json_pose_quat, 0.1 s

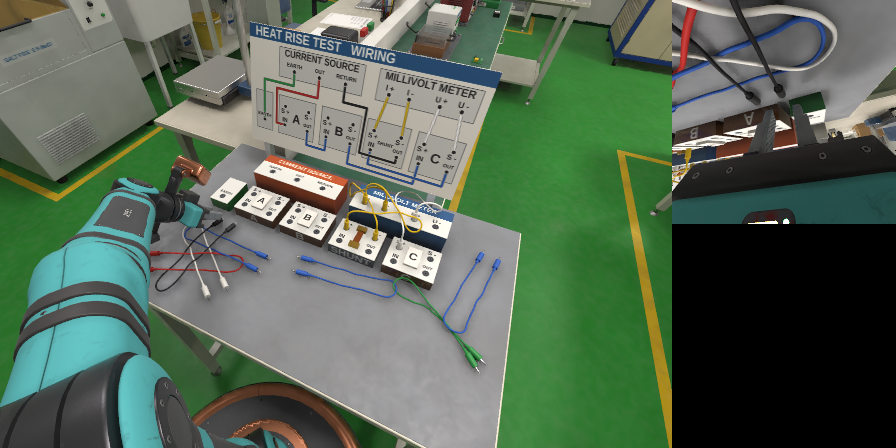R 557 265 850, 63 -23 -74, 35 94 0, 26. Camera 67 -167 1484, 64 13 -76, 21 -98 2
{"arm": {"position": [0.557, 0.265, 0.850], "rotation": [0.352, 0.164, 0.919, -0.064], "gripper": 0.026}}

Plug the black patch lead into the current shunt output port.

{"arm": {"position": [0.558, 0.265, 0.841], "rotation": [0.330, 0.161, 0.928, -0.059]}}
